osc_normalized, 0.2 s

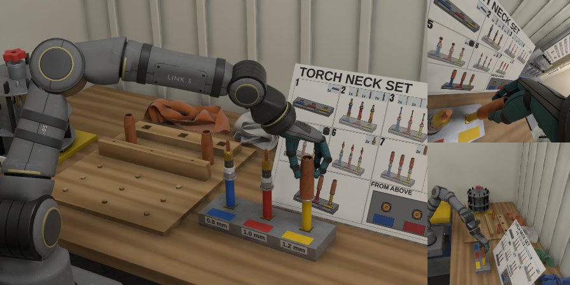R 448 -326 155, 0 0 -100, 64 -77 0, 19, tips 10 25 106, 20 56 106, 2 57 106. Base. Camera -610 -789 792, 76 47 -45, 51 -86 -5

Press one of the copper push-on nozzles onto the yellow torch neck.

[-0.001, 0.001, 0.006, 0.000, 0.000, 0.000, 0.91, -0.003, -0.051, 0.018, 0.003, 0.019, 0.003, -0.003, 0.028, 0.011, 0.000, 0.000, 0.000]
